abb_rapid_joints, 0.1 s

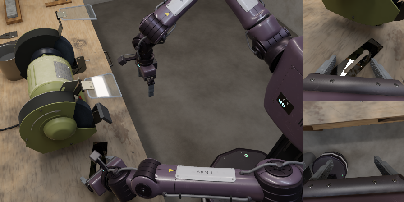R joints -29 131 14 102 -60 29 126, 463 -404 41, 0 0 -100, 0 -100 0, 110. L joints 90 -5 -117 31 -23 34 91, 737 -122 16, 31 -66 -68, -91 -42 0, 92. Torso joints 585. Camera 702 280 796, -23 -60 -77, -93 36 0
T_ROB_R: MoveAbsJ [-29.2,131.2,13.6,102.4,-59.8,29.5,126.4], vmax, fine, tool0;
T_ROB_R: g_MoveTo 110.0;
T_ROB_L: MoveAbsJ [90.5,-5.2,-117.0,30.9,-22.7,34.4,90.9], vmax, fine, tool0;
T_ROB_L: g_MoveTo 92.0;
Set_torso [585.3];

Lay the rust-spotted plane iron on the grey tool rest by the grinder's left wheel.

T_ROB_R: MoveAbsJ [-29.1,131.2,13.6,102.5,-59.9,29.4,126.5], vmax, fine, tool0;
T_ROB_L: MoveAbsJ [91.9,-0.6,-114.7,39.8,-23.7,29.8,90.4], vmax, fine, tool0;
